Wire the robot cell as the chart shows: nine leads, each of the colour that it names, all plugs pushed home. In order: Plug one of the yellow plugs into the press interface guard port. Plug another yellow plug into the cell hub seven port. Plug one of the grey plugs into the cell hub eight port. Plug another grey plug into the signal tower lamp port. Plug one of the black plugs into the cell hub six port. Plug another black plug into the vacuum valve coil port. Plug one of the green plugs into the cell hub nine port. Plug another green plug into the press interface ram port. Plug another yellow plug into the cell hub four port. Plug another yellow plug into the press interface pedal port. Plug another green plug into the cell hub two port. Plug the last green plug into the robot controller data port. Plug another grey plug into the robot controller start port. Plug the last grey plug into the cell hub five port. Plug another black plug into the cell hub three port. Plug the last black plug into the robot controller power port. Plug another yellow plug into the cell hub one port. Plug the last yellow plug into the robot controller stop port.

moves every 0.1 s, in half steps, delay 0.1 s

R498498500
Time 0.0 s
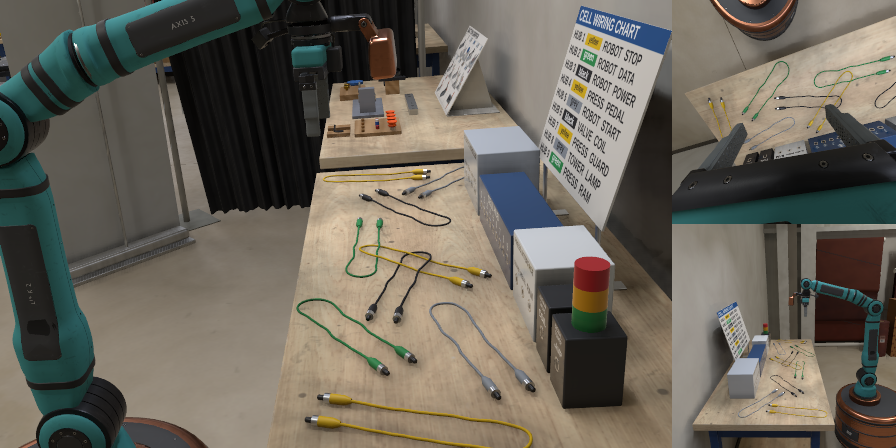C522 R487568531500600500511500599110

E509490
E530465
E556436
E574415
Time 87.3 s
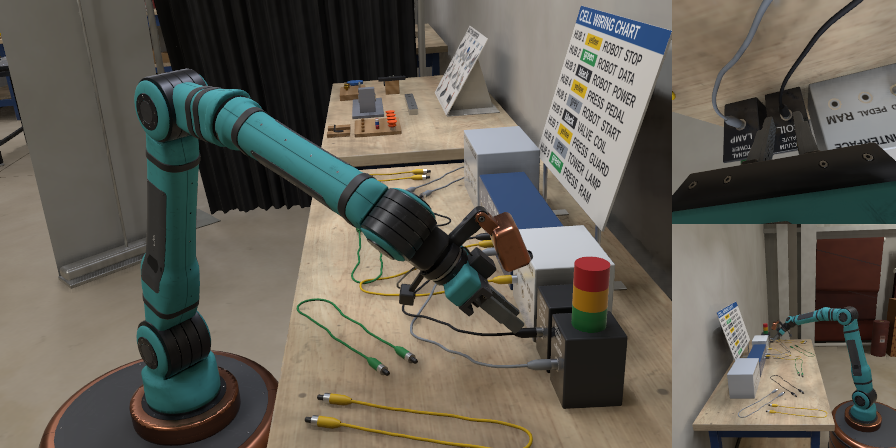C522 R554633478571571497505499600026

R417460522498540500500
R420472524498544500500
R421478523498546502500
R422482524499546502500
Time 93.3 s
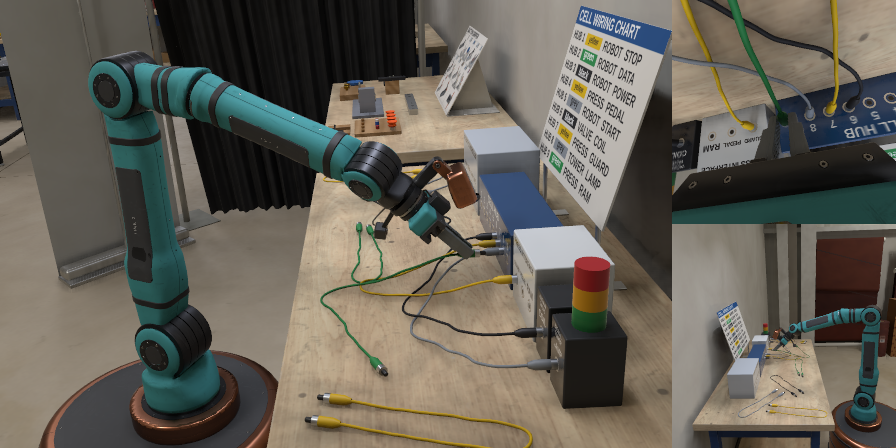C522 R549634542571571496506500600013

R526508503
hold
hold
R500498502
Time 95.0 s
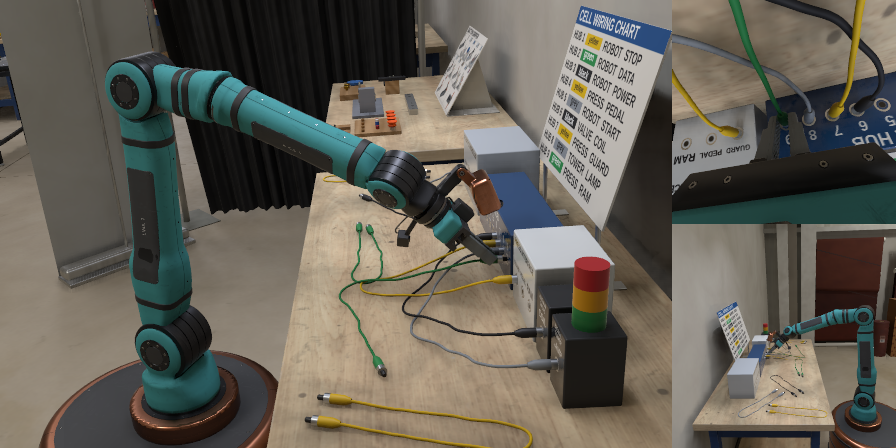C522 R560639543571570499502500600013

R514498502500498496500
R516500502
R518500502
R518500502500500496500
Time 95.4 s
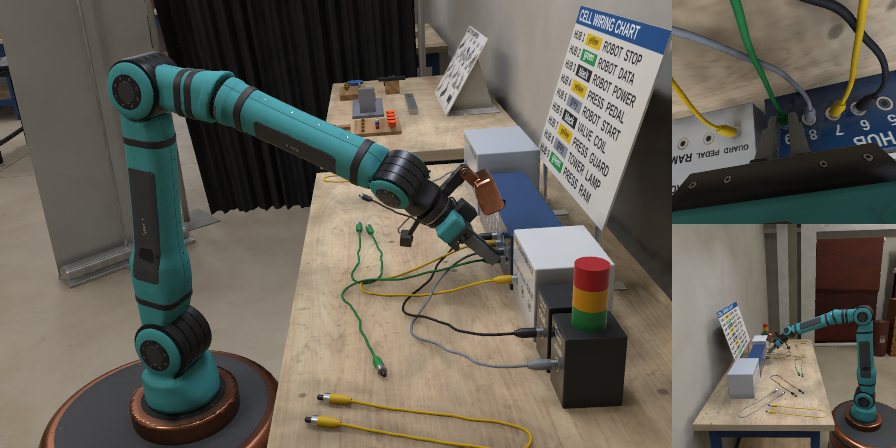C522 R561639543571570499502500600013

hold
R512500502
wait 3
R508498502
R504498500502500498500
R500496500
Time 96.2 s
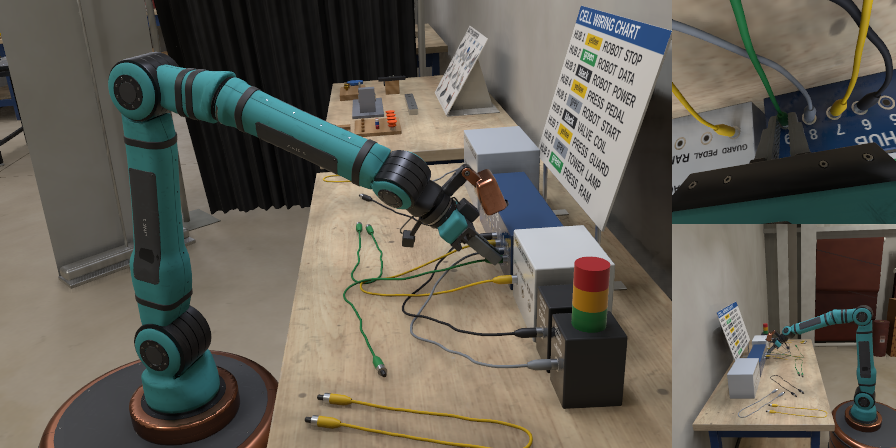C522 R562639543571570499501500600013

R498494502
R498494502
hold
R498494502500500500500
hold
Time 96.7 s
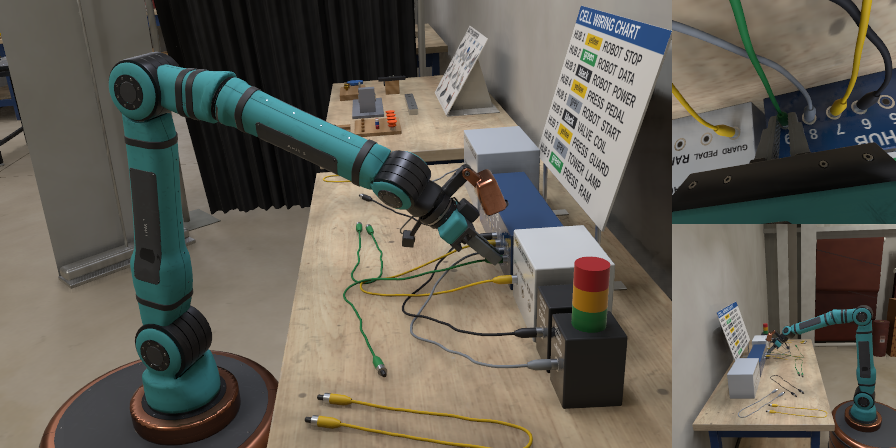C522 R562639543571570500501499600013

hold
hold
R498494502500500498514
R498494502500500498509
hold
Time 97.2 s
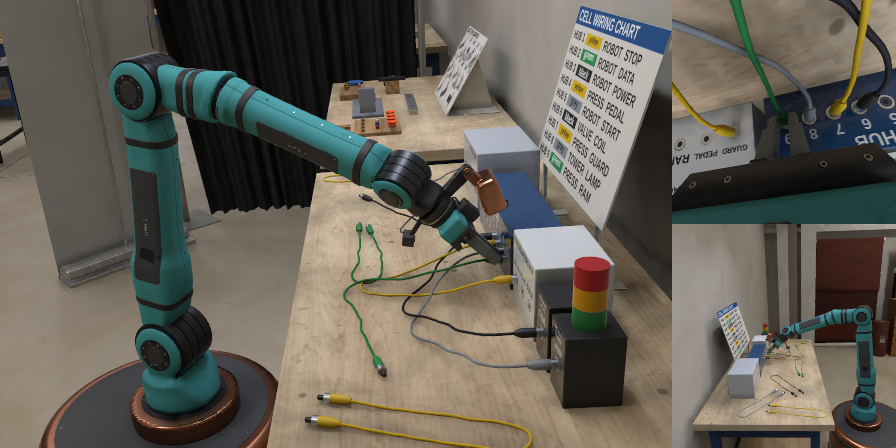C522 R562639543571570500501499600013

hold
R492490500
R482476502
R462456495498506500500
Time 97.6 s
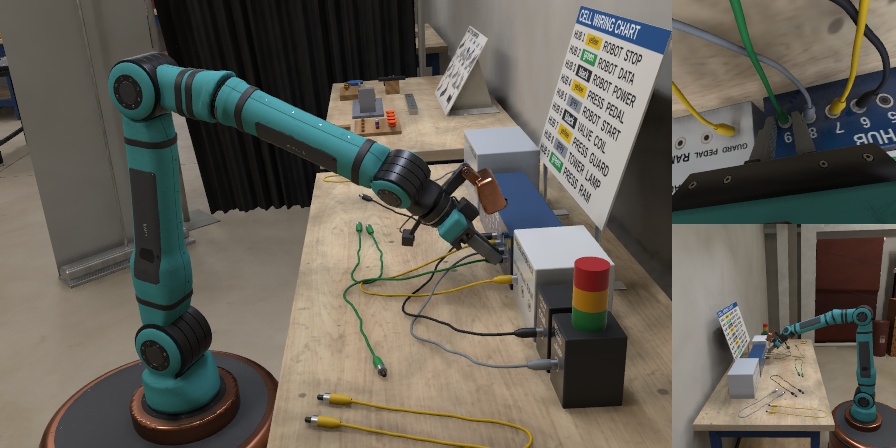C522 R562638543571570500501499600022

R442444481498514500500
R425442460500524500500
R417452442500532500500
R416462429500538500500
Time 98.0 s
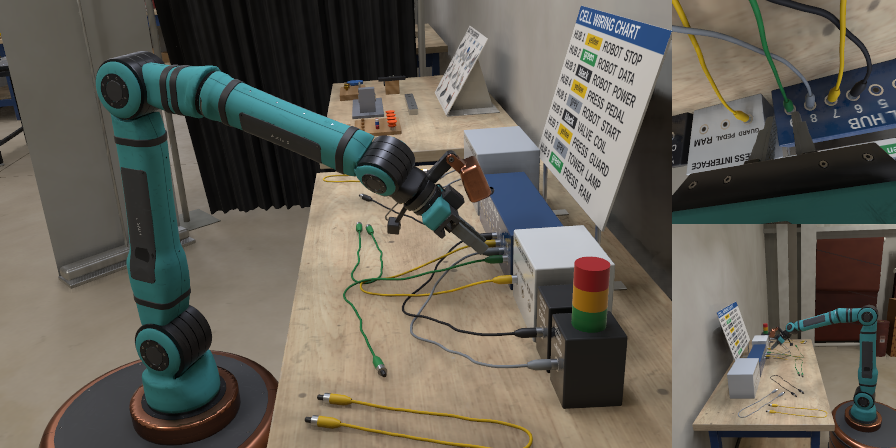C522 R554630540571570495508499600022

R415466422500540502500
R415468418498542502500
R415468414498542500500
R413474416498544501500
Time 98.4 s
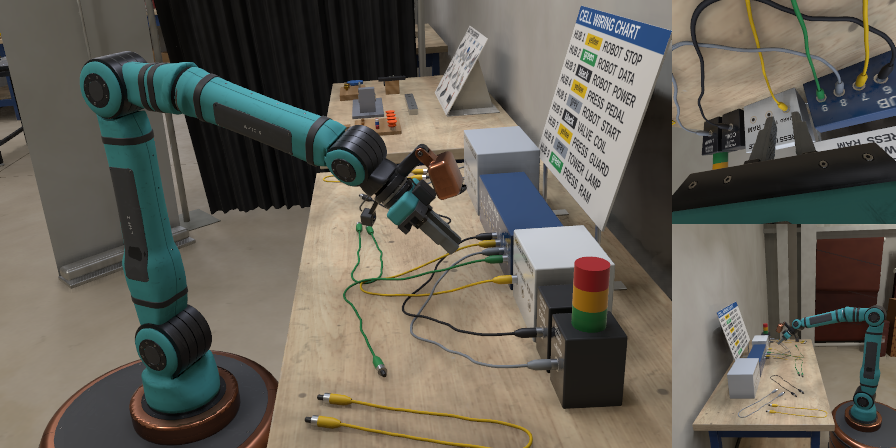C522 R540624527568570480529499596022

R413482418500544500500
R412492421498544501500
R411500422498542501500
R410504422498542501500
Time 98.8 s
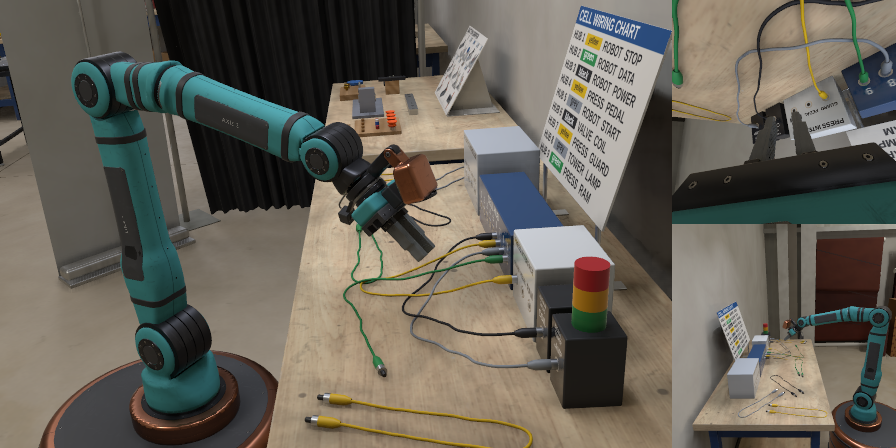C522 R526621513561570464552499585022

R408506420500542500500
R407506418500544500500
R410504414499544501500
R419510420499540501500
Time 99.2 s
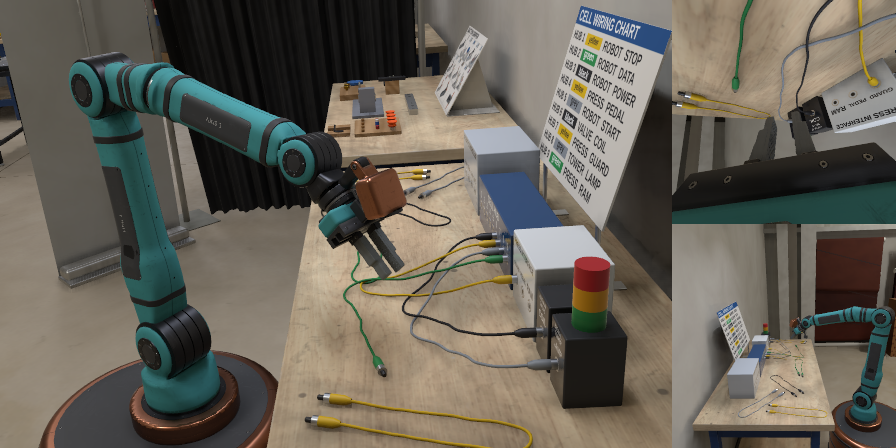C522 R513622502552570452569499573022

R432526432499532502500
R451538452499524502500
R475542473
R492534487
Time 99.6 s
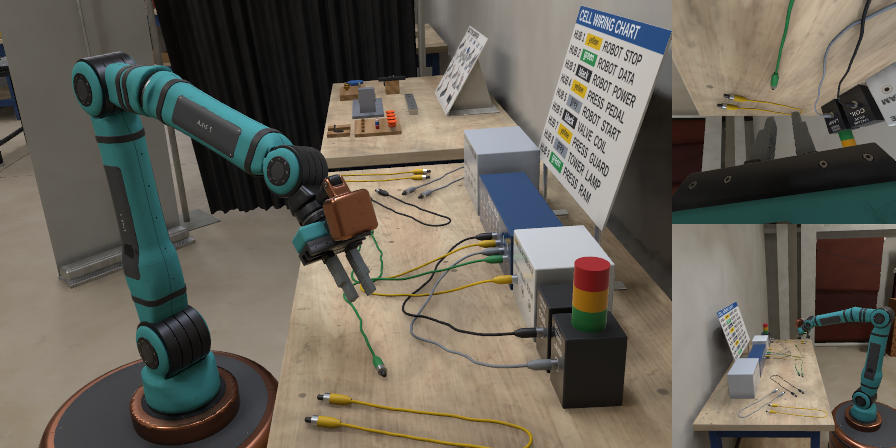C522 R499626488540570441583499555022

hold
hold
R499500502
hold
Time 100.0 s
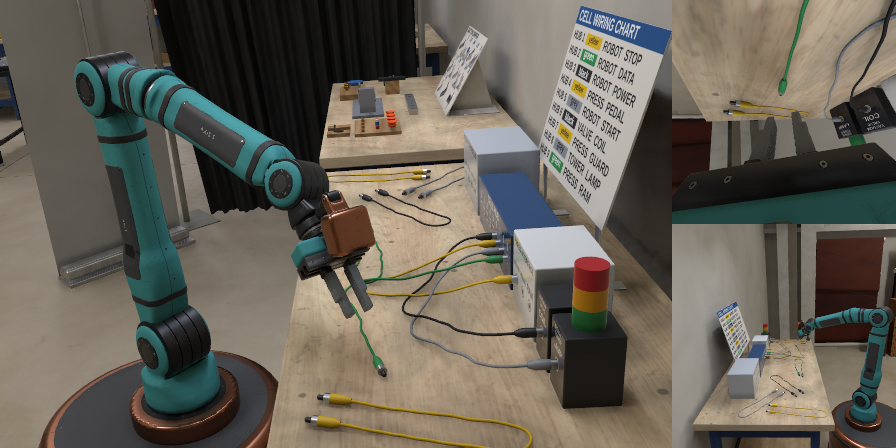C522 R498631486538570440585499553022

hold
hold
R502506497500506500506
R506516490500512500500
R513532482500520500500
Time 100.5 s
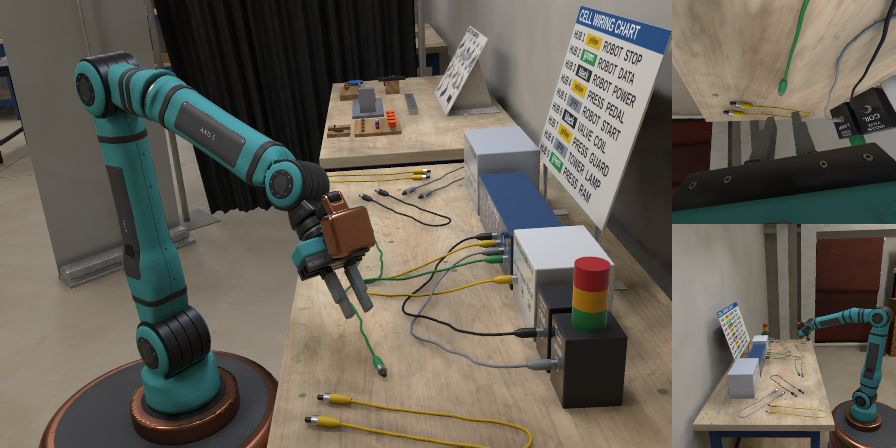C522 R498631486538570440585499552028

R516542477500528500500
R520550472500532500500
R521554470500534500500
R520556474500530500500
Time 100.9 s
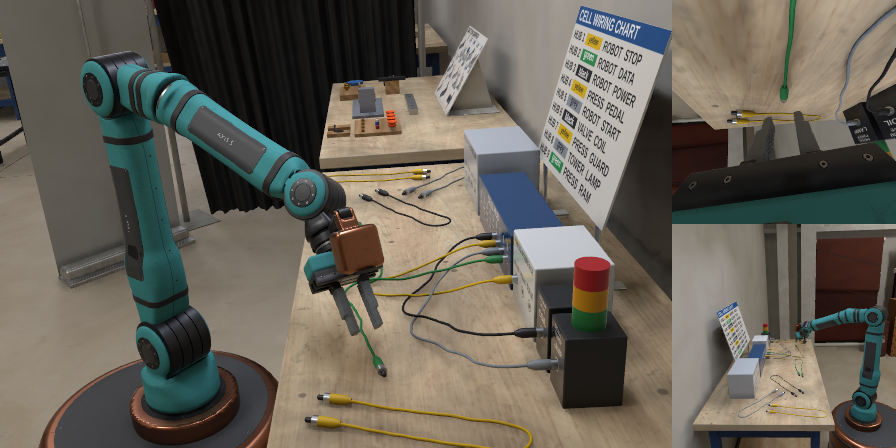C522 R500637483530571436591499542028

R517556478500526500500
R510546489500518500500
R503532497
R498516501
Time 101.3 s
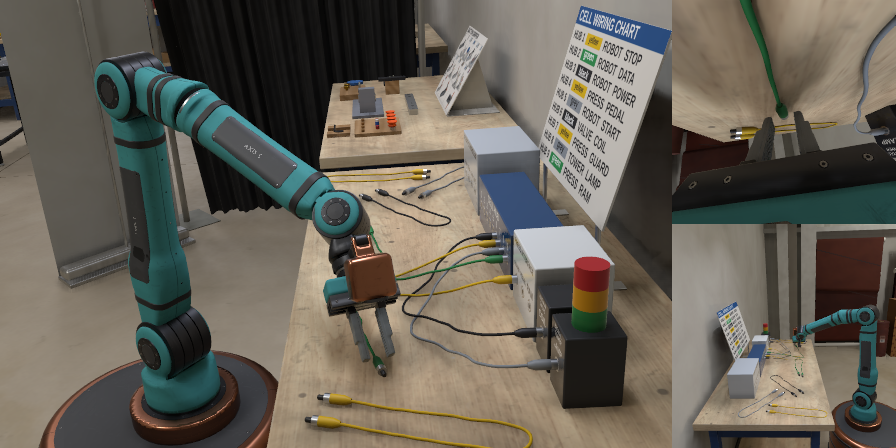C522 R504648478518571432597499525028

hold
hold
hold
R500498502500500500472
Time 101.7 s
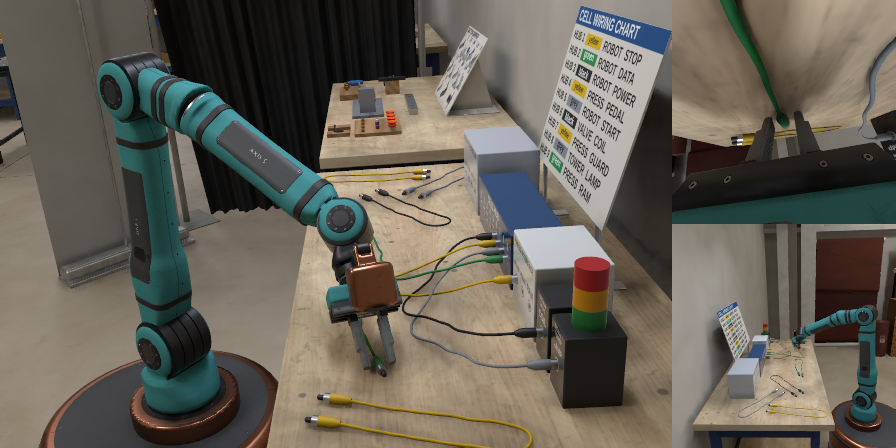C522 R504650478517571432597499524028

hold
hold
hold
hold
hold
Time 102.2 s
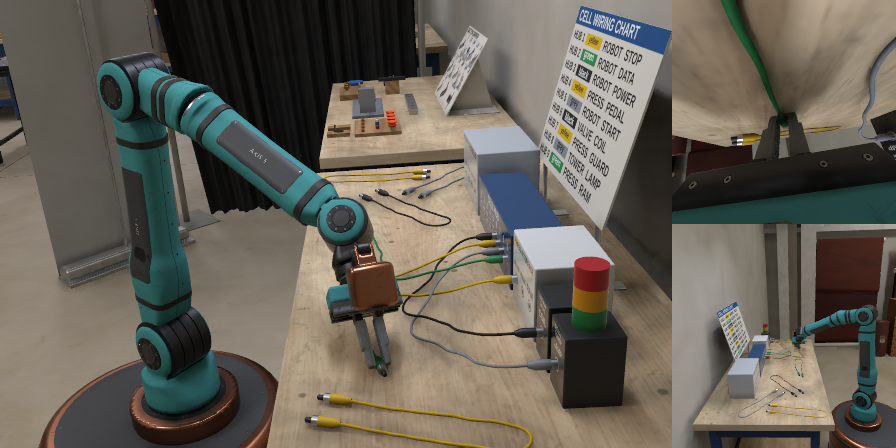C522 R504650478517571432597500523013

R498478500
R500458500500498500500
R506434501500490500500
R517426508500480500500
R529438518498470500500
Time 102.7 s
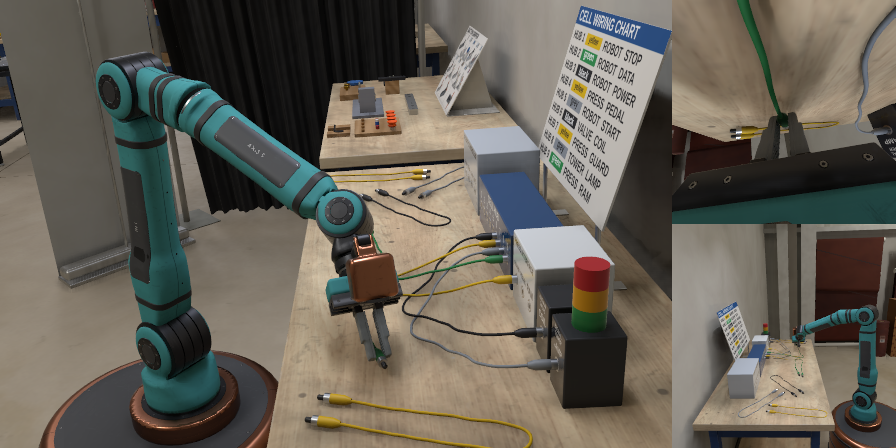C522 R505645478518571432597500525013

R538458526498462499500
R547476531500456500500
R551482534501454498500
R551484533501454498500
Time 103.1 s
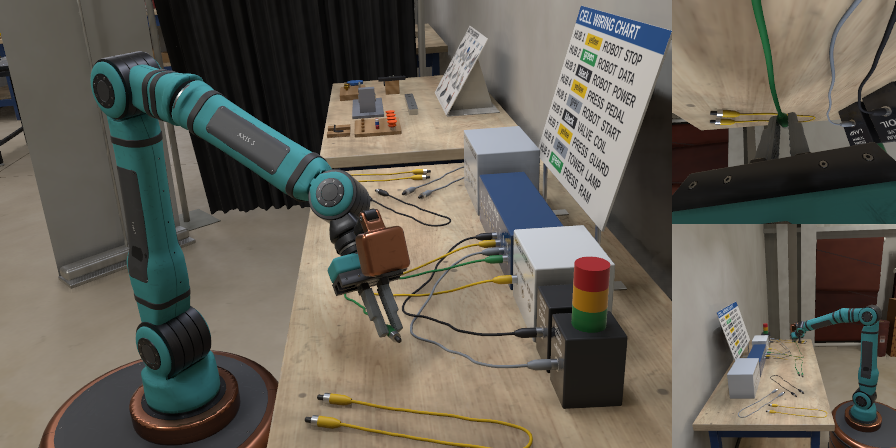C522 R511637481530571436590500544013

R548484534499454497500
R545484534501454498500
R545482534500454500500
R545482534500454500500
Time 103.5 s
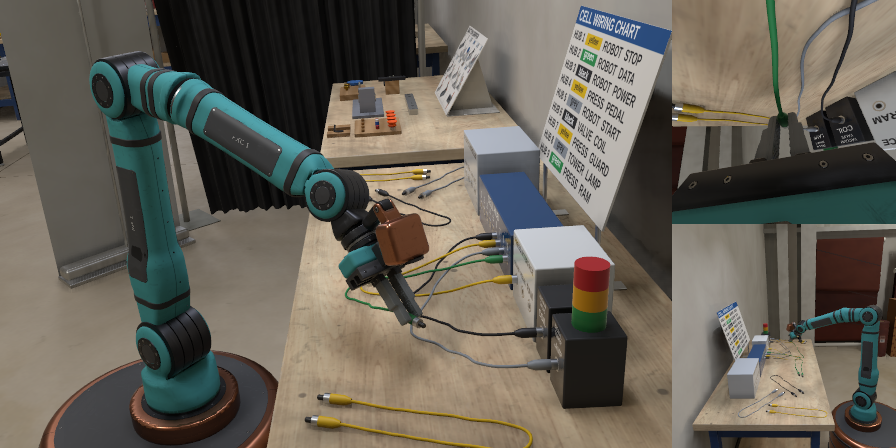C522 R519635486546571447576500566013

R547484532499454499500
R551488530500454497500
R555492528500454497500
R557496524502454499500
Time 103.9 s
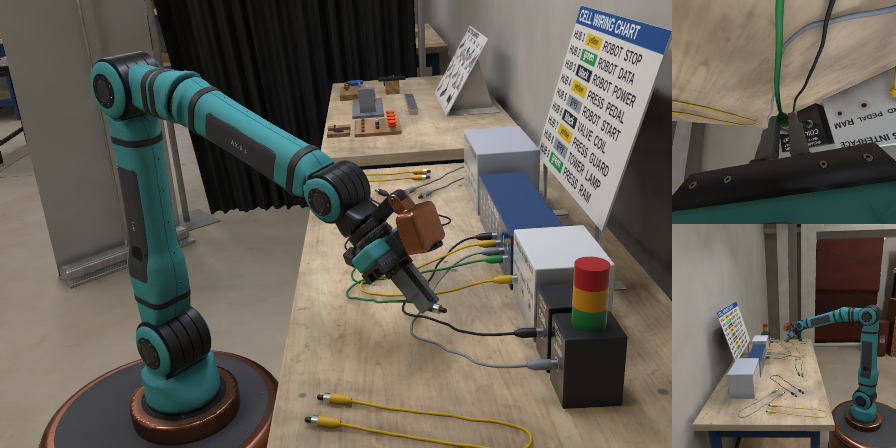C522 R527633492558571460556500583013

R556500520502452499500
R554500518502452499500
R553502519499452498500
R558506521499454498500
